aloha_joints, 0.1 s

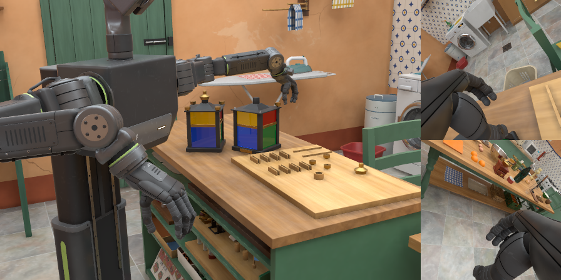R joints 111 96 -106 128 -97 59 -166, 416 -342 227, 0 0 -100, 94 34 0, 40, tips 13 13 104, 18 66 105, 3 66 106, -10 66 102, -23 68 92. L joints 99 114 -91 67 64 -63 34, 183 828 216, -1 0 -100, -22 -97 0, 38, tips 12 -14 104, 20 -65 105, 5 -65 105, -8 -35 51, -18 -33 46. Torso joints 786. Base. Camera 848 -927 572, -49 83 -26, 87 50 -3
[1.721, 1.987, -1.589, 1.167, 1.119, -1.104, 0.589, 0.47, 0.012, -0.014, 0.104, 0.020, -0.065, 0.105, 0.005, -0.065, 0.105, -0.008, -0.035, 0.051, -0.018, -0.033, 0.046, 1.933, 1.679, -1.848, 2.237, -1.700, 1.031, -2.893, 0.50, 0.013, 0.013, 0.104, 0.018, 0.066, 0.105, 0.003, 0.066, 0.106, -0.010, 0.066, 0.102, -0.023, 0.068, 0.092, 0.786, 0.000, 0.000, 0.000]

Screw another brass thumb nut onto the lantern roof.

[1.741, 1.965, -1.730, 1.361, 1.049, -1.080, 0.813, 0.49, 0.013, -0.014, 0.104, 0.019, -0.065, 0.105, 0.005, -0.065, 0.105, -0.008, -0.035, 0.054, -0.017, -0.033, 0.047, 1.934, 1.679, -1.848, 2.237, -1.699, 1.031, -2.894, 0.50, 0.013, 0.013, 0.104, 0.018, 0.066, 0.105, 0.003, 0.066, 0.106, -0.010, 0.067, 0.102, -0.023, 0.067, 0.092, 0.786, 0.000, 0.000, 0.000]
